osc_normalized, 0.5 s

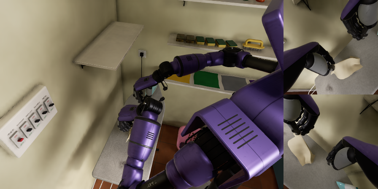R 740 228 1095, 0 1 -100, 59 81 1, 0, tips 24 75 215, 36 89 218, 8 89 218, -22 92 213, -48 96 191. L 577 403 1094, 1 0 -100, -87 -50 -1, 0, tips 27 -74 215, 37 -98 219, 7 -93 218, -22 -92 212, -48 -96 191. Camera -97 732 2089, 63 -37 -69, -50 -87 2

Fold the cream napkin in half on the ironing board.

[-0.054, 0.041, -0.117, 0.054, 0.062, -0.027, 0.64, -0.003, -0.209, 0.032, 0.005, 0.199, 0.029, -0.007, 0.196, 0.031, 0.000, 0.186, 0.006, -0.008, 0.173, 0.006, 0.000, 0.000, 0.000, 0.000, 0.000, 0.000, 1.00, 0.000, 0.000, 0.000, 0.000, 0.000, 0.000, 0.000, 0.000, 0.000, 0.000, 0.000, 0.000, 0.000, 0.000, 0.000]
